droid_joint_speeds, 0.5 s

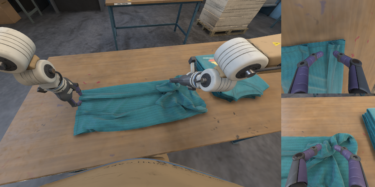R joints 105 33 -108 128 -70 -42 -94, 469 -190 93, 69 11 -72, 12 -99 -4, 33, tips 0 -26 146, 0 24 147. L joints 115 45 -117 127 -71 -11 -1, 387 299 53, 28 4 -96, 95 15 29, 25, tips 0 21 146, 0 -21 147. Torso joints 423. Base. Head 0 54. Camera 102 1 482, 59 0 -81, 0 -100 0

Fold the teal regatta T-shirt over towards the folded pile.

[0.35, 0.03, 0.07, -0.37, -0.02, 0.84, 0.13, 0.68, 0.000, 0.000, 0.000, 0.000, 0.000, 0.000, 0.34, 0.01, -0.04, -0.17, -0.05, 0.50, -0.17, 0.80, 0.000, 0.000, 0.000, 0.000, 0.000, 0.000, -0.002, 0.000, 0.000, 0.000, 0.00, 0.00]
